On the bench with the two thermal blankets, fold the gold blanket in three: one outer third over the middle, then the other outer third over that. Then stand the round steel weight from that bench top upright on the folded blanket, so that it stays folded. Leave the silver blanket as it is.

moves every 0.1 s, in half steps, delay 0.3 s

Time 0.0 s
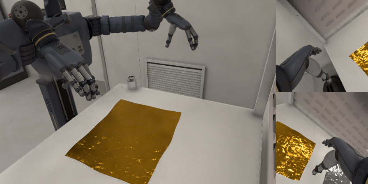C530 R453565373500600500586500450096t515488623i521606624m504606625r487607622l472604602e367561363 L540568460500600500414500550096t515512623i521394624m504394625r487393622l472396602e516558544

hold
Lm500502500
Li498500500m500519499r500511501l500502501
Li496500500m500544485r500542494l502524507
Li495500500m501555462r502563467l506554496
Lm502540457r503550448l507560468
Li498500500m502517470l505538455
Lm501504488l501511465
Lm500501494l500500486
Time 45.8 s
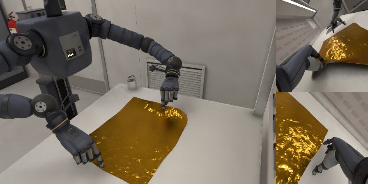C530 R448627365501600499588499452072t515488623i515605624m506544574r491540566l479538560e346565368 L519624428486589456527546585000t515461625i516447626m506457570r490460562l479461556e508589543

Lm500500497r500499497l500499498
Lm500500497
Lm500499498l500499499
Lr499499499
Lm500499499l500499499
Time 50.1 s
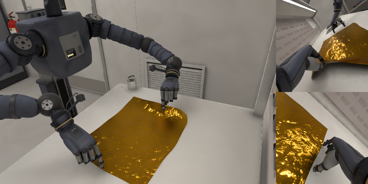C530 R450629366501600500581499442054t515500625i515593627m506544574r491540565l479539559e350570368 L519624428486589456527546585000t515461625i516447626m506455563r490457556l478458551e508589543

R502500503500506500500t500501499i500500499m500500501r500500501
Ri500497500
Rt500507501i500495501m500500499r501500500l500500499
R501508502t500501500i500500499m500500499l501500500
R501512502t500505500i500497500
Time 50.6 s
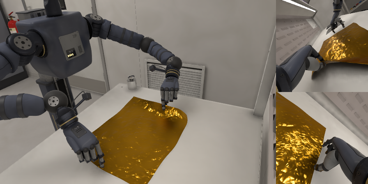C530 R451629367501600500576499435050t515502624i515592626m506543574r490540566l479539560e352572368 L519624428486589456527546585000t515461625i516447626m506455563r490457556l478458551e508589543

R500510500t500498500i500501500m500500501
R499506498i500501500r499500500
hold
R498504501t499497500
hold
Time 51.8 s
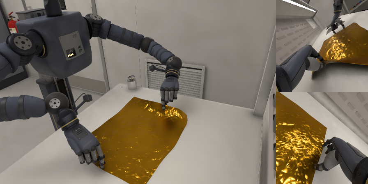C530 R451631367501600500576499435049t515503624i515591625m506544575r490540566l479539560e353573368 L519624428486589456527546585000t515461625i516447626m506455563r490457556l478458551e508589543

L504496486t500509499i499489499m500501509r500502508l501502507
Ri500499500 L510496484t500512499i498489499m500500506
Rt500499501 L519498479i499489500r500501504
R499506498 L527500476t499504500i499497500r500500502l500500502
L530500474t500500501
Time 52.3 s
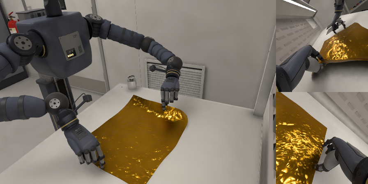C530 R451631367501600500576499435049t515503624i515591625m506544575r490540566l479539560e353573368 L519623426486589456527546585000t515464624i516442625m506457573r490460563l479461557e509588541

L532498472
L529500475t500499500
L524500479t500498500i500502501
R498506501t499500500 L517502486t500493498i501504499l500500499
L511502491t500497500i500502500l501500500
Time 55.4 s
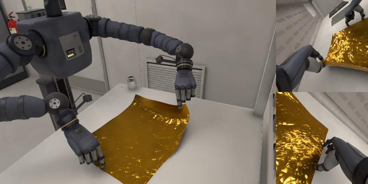C530 R451631367501600500576499435049t516503624i515590625m506544575r490540566l479539560e353573368 L530608405500597477520523595000t516460624i516446625m506455562r490458556l478458551e508566510

Ri500501500 L490498485
hold
hold
Rt502501500
hold
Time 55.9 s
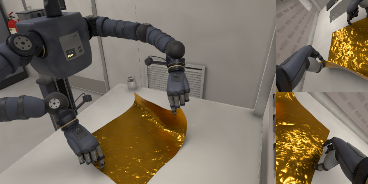C530 R451631367501600500576499435049t516503625i515590625m506544575r490540566l479539560e353573368 L524607396508599485519514597000t516460624i516446625m506455562r490457556l478458551e505561502

hold
hold
hold
hold
hold
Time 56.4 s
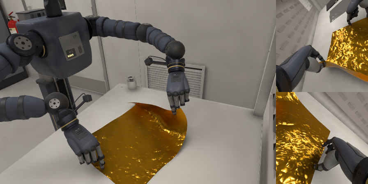C530 R451631367501600500576499435049t516503624i515591625m506544575r490540566l479539560e353573368 L524607396507599485519514597000t516460624i516446625m506455562r490457556l478458551e505561502

hold
hold
Ri500499500
hold
hold
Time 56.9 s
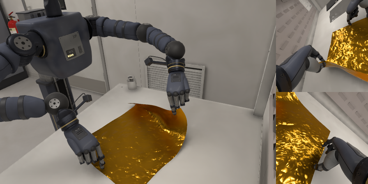C530 R451631367501600500576499435049t516503624i515591625m506544575r490540566l479539560e353573368 L524607396507599485519514597000t516460624i516446625m506455562r490457556l478458551e505561502

hold
hold
hold
Rt502502500
hold
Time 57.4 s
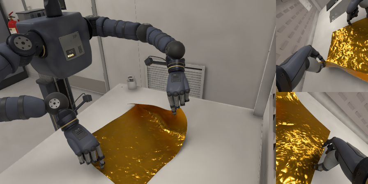C530 R451631367501600500576499435049t516503624i515590625m506544575r490540566l479539560e353573368 L524607396507599485519514597000t516460624i516446625m506455562r490457556l478458551e505561502

hold
hold
hold
hold
R500510500500496500500
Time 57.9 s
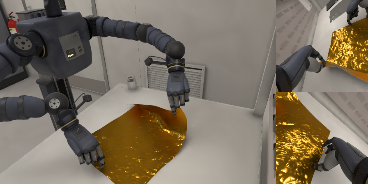C530 R451631367501600500576499435049t516503624i515590625m506544575r490540566l479539560e353573368 L524607396507599485519514597000t516460624i516446625m506455562r490457556l478458551e505561502

R500510500500492500500
R498510501499490498500
R498510501499486498500
R498510501500484500500
R499510498500484500500
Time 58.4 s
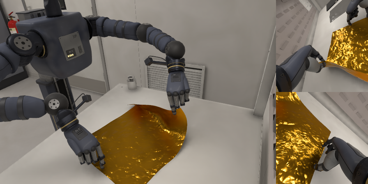C530 R451631367500600500578500438049t517503624i515590625m506544575r490540566l479539560e352573368 L524607396507599485519514597000t516460624i516446625m507455562r490457556l478458551e505561502

R499510498499484498500
R499510498499486498500t497502500
R498512497498488501500i500501500
R498510497498492501500
R498510497499494498500t495501500
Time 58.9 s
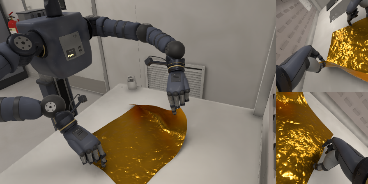C530 R451631368501600500586499449048t520504624i515590625m506544575r490540566l479539560e351571368 L524607396507599485519514597000t516460624i516446625m506455562r490457556l478458551e505561502

hold
hold
Rt496501501i501500500
L501500494499500498500
L493500475499496493500
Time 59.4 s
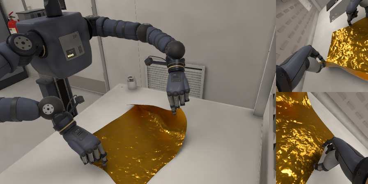C530 R451631367501600500589499454048t519504624i515591625m506544575r490540566l479539560e350570368 L524607396507599485519514597000t516460624i516446625m506455562r490457556l478458551e505561502

Rt496500500 L484502451499492486500
R498512497i499500500 L475504436498490481500
L471506431498490478500
R496512498 L467516432500490477500
L463526437503488478500
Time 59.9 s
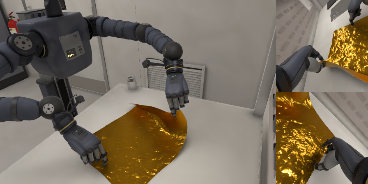C530 R452631368501600500589500454048t518504625i516590625m506544575r490540566l479539560e350570368 L523607392513598484517514598000t516460624i516446625m506455562r490457556l478458551e503560498

Rt497500500 L462534446503490485500
L464536452501494492500
L473540463
Rt497499500 L483542472500500497500
L494542487
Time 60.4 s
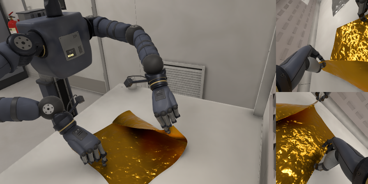C530 R451631368501600500589500454048t517504625i515591625m506544575r490540566l479539560e350570368 L514612374532594487509510599000t516460624i516446625m507455562r490457556l478458551e488561480

L499538496
Ri501500500 L503522500
L500508500
hold
hold
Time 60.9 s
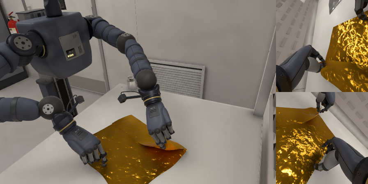C530 R451631368501600500589500454048t517504624i515590625m506544575r490540566l479539560e350570368 L511622370533593488509510599000t516460624i516446625m507455562r490457556l478458551e481566476

hold
hold
L500502497
hold
L500502497
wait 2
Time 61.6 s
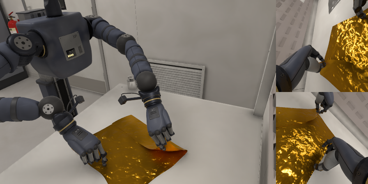C530 R451631368501600500589500454048t517503624i515590625m506544575r490540566l479539560e350570368 L511623370533593487509510599000t516460624i516446625m507455562r490457556l478458551e481567476

Rt498499499
L500500497498500501500t504471486i506528485m500500501l500501501
L498500497497500502500t502483493i503516493m500500502r500502503l501502502
R499512498t499500500i499499500 L498500497496500501500t500502499i500497499m500501506r500501505l501501505
Rt499501501 L498498497496500501500t500509501i499491501m500501510r500502506l501502505
L498498497494500502500t499511501i498490501
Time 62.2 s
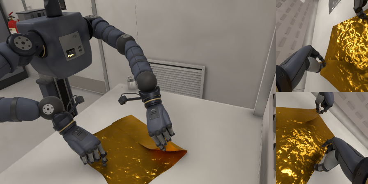C530 R451631367501600500589499454049t516503623i515590625m506544575r490540566l479539560e350570368 L511623369533594486509511599000t516461624i516446625m507455563r490458557l478459552e481567476

Rt500502501 L498498497494500502500t499511501i498489501r500500502l500500502
L498494497494500502500t500508500i500493500m500500502r500500502l500500502
L496482495492500503500t500507500i500493500r500500502
L494472499494500505500t500505500i500495500r500500502l500500502
Rt500502500 L495470507497498505500t500508500i500492500r500500502e524492517
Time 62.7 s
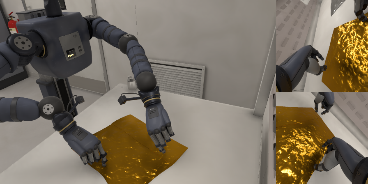C530 R451631367501600500589499454049t516503624i514590625m506544575r490540566l479539560e350570368 L510622369531593481509517598013t515473624i515434625m507456574r490459563l478460557e484567478

Ri501500500 L494468518503496508500l501500501e526488523
Ri501500501 L493466533510494513500t500508500i500493500
Rt500503501 L490472549514492517500i500495500
L484488561513490520500t500507500i500493500
L479510570513490520500t500506500i500494500
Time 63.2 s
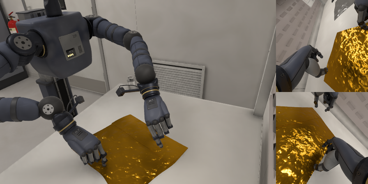C530 R451631367501600500589499455049t517503624i515590625m506544575r490540566l479539560e350570368 L508614371527594481506518598027t515482624i515424625m507456574r490459566l479461559e489565482

Rt498506500i500499500m500500499 L473530575513492523500t501506500i500494500
Rt499513500i501491500m500500497r500501498l500500498 L470540572512494521500t501506500i500495500e536510555
R497512500t499521499i501482500r500500497l500500497 L473538562511494520500t500505500i500495500e528510544
Rt500523498i501480499m500500497 L479536547508494517500t500504500e519512534
Rt500517498i501487498m500500497r500500497l501500497 L485536532506496511500i500498500
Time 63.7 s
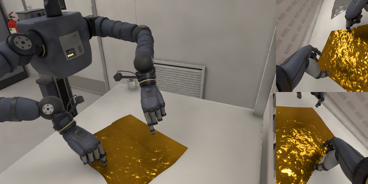C530 R451631367501600500589499454048t517504625i515590626m506544574r490540566l479539560e350570368 L502615390510599493496507600041t515491624i515415626m507456574r490459566l479461559e501562495

Rt500512499i501490498m500500497r500500497 L492536519505498506500t500502500i500499500
Rt499505500i500495499m500500497l501501498 L495536509502500503500i500499500
Rt499501501i499499500m500500497r500500497l500500498 L497528502
Rm500500497r500501498l500501498 L500514500
Rm500500499
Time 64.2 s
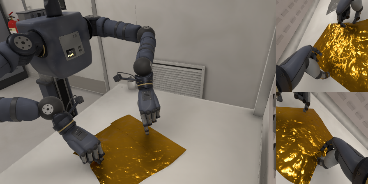C530 R451631367501600500589499455013t516528623i516568624m506544569r490540561l479540555e349570368 L497625400500600499492501600048t515497624i515410626m507456574r490459566l479461559e505566504

Rm500500501r500501501l500500501
Rt499498501i500501501m500500503r500501502l500499502
R500510497500502500500t499497501m500500503r500500502l500500502 L499504496
R500506497500506500500t499495501i500502500m500499503r500500502l500500502 L497506492
R499504498500510500500t499490501i500507500m500500505r500500502l500500503 L495510491
R499504498500512500500t499489501m500500505r500500502l500500502 L495510491
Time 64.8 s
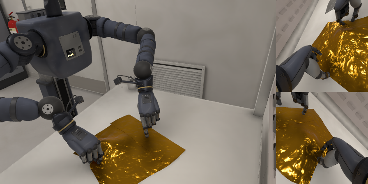C530 R451631367501600500589499455013t516529623i515569625m506544568r490541561l478540555e350570368 L497627401500600499492501600049t515497624i515410626m507456574r490459566l479461559e505568504

R500506500500512500500t500488501i500507501m500500502r500500502l500500502 L494508492
R500506503500510500500t500487500i500505500m500500501r500500502 L494506492
R500506503500510500500t500486500i500506500r500500502 L495506494
R498504501500512500500t501487500i500506500
R500502500500512500500t501488500i500507500r500499501l501499501 L500504500
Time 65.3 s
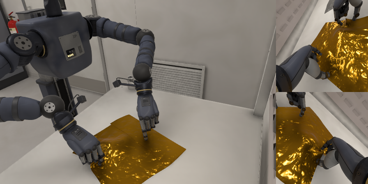C530 R451631367501600500585499447026t515519624i515577626m506543574r490541564l478540558e351571368 L495629398500600499492501600049t515497624i515410626m507456574r490459566l479461559e504569501

R500504500500510500500t501491500i500507500 L500504500
R500504500500510500500t501491499i500509499 L500506500
R498502501500512500500t500494500 L500506500
R500502500500512500500t500494499i499508499 L500508500
R502502499500510500500t500497500
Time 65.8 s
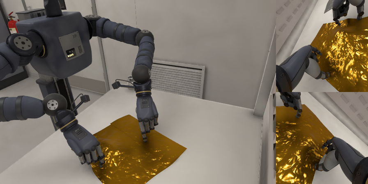C530 R451631367501600500579499439048t515502624i515587625m506543574r490540566l479539559e352573368 L495630398500600499492501600049t515497624i515410626m507456574r490459566l479461559e503569501

R502502499500508500500t500499500i500500501 Lt500499500
Rt500502501i500495501
Rt501510501i501489501m500500499r500500499l500500499
R500504500t501519501i501482500m500500497r500500497l500500498 Li500499500
R500504500t502527500i502476499l501500497
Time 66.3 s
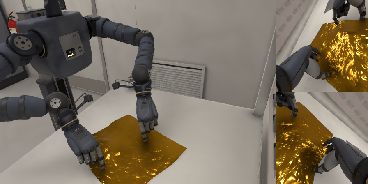C530 R451631367501600500574499432058t515496623i514595625m506543574r490540566l479539560e353574368 L495630398500600499492501600049t515497624i515410626m507456574r490459566l479461559e503570501

Rt501521499i501483498m500500497r500500497
Rt501515498i501490498m500500497r500500497l501501497
Rt500493500i499512501m500500504r500500502l500500502 Lt500499501
Rt499478501i498522502r500500502l500500502
Rt499473500i499521501
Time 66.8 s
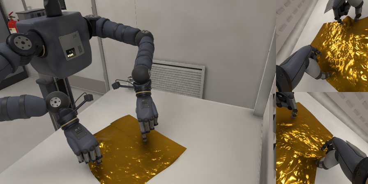C530 R451631367501600500573500432020t516521624i516568624m506543570r490540562l479539556e353574368 L495630398500600499492501600049t515497624i515410626m507456574r490459566l479461559e503570501

Rt500477499i500513500m500501501r500500502l500500502 Li500499499
Rt500485498 Lt500497500i500504500
Lt501490500i501511500m500500497r500500498l500500498
Rt501497499 Lt501484499i501516500r500500497
Rt501507501i500502499 Lt501488500i501511500m500500497l501500497
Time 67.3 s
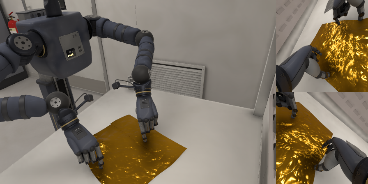C530 R451631367501600500573499432055t515497624i515590626m506543575r491540565l479539559e353574368 L495630398500600499492501600049t515497625i515410625m507456574r490459566l479461559e503569501

Rt500510501i500501499 Lt500492500i500507500m500500497r500500497
R502506499t500509501 L501508502t500495500i500505500m500500497r500500497l501500498
R502506499t500508501 Li500504500m500500497l500500498
Rt500507501i500499501 Lm500500497r500499498
R502504499t500507501 Li500503500m500500499l500499499
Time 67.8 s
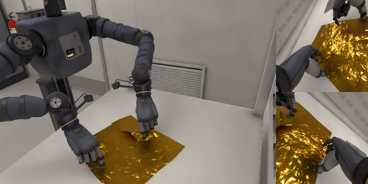C530 R451631367501600500573499432058t515496624i515593625m506544574r490540566l479539559e353574368 L495630398500600499492501600032t515486625i516422625m507456570r490459563l479461556e503569501

Ri500498501 Lm500500501r500500501l500499501
Rt501505501i500498500 Lm500500503
Lt500498500m500500503r500500502l500500502
R499504498 Li500502500m500500503r500500502l500501502
R497492500t501504500 Lr500500502
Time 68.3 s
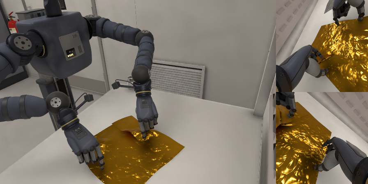C530 R451631367501600500573500432051t514502624i515592626m506544574r490540566l479539559e353574368 L495630398500600499492501600029t515484625i515424626m507456568r490459561l479460555e503570501

R493482501497502500500t501500500 Lt500499500m500500502
R487484503497506500500t500498500 Lt500502500i500497500r500500501l500500501
R481492505500508500500 Lt500501500i500497500m500500502r500500502l500500502
R477498506500508500500 Lt500510500i500488500m500500502
R475502507500506500500t500498500 L501510502t500503500i500496500r500500502
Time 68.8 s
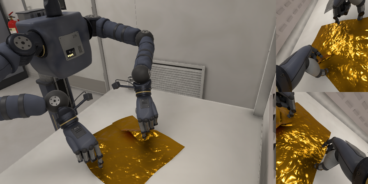C530 R450628368501600499573499431047t516505625i515591626m506544574r490540566l479539560e352572368 L495630398500600499492501600029t515485625i515424626m507456572r490459563l478461557e503570501

R475502507500506500500t500504500i500494500m500500499 Lt500512500i500488500
R477502506500508500500t500501500i500499500m500499500 Lt500507500i500494500
Rt500507500i500493500m500500499l500500499 Lt500516499i500485499
R496502501t500499500i500503500m500500501l500500501 Lt501521498i501481498
Rl500500501 Lt501521497i501482497
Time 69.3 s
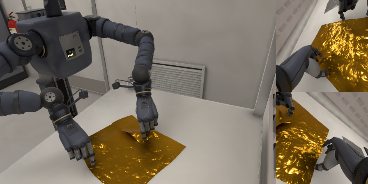C530 R443628369501600499568499426047t515504625i515588626m506544574r490540566l479539560e347568368 L495630398500600499492501600042t515492625i515413626m507456574r490459566l478461559e503570501

Lt501515496
Lt501506498i500503501
Rm500500499l500500499 Lt500501500i499507503
Lt500498501i499507502
Lt500479504i500512503m500500499r500500499
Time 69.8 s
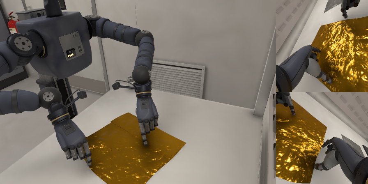C530 R442628370501600499566499425048t516504625i515590626m506544575r490540566l479539560e347568368 L495631398500600499492501600076t515515622i516392623m507456574r490459566l478461559e503570501

Lt501465505i501524504m500500497r500500497l501500498
Lt502453501i502534502
Lt501469500i501521501m500500497r500500497l501499497
Lt500487499i500504500m500500497l501500498
Lt500507501i499488500m500500499l500500499
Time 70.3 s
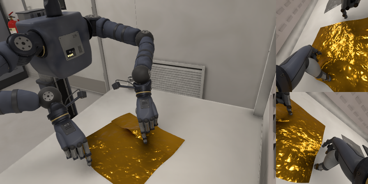C530 R442628370501600499567499425048t515504625i515590626m506544574r490540566l478539559e347568368 L495630398500600499492501600045t515496626i515416628m507456572r490459564l479461558e503569501

Lt500524501i499475498m500500503r500500502l500500502
Lt500532499i499468496m500500505r500501503l500500502
Lt501530497i500472495
Lt501524494i500484496r499500502l500500502
Lt501518494i500492497
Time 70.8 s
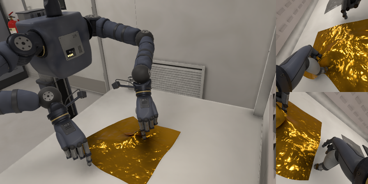C530 R442628370501600499567499425048t515504625i515590626m506544574r490540566l479539559e347568368 L495630398500600498492502600034t514486627i515418629m507456571r491459563l479460557e503569501

Lt501512495
Lt501504499i500496499l500501501
Lt500495502i500495498
Lt500493503
Lt499494502
